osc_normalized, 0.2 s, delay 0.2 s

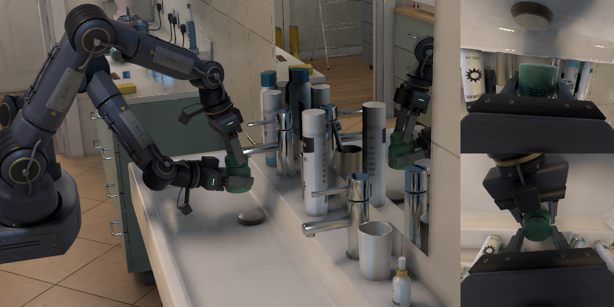R 572 -133 173, 28 4 -96, -14 99 0, 56. L 585 -130 114, 94 22 -25, -23 97 -1, 67. Camera 188 -1894 792, 19 93 -32, 97 -23 -6

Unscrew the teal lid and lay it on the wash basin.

[0.005, -0.004, 0.003, -0.007, 0.001, 0.609, 0.15, 0.000, 0.000, 0.000, 0.000, 0.000, 0.000, -0.04]
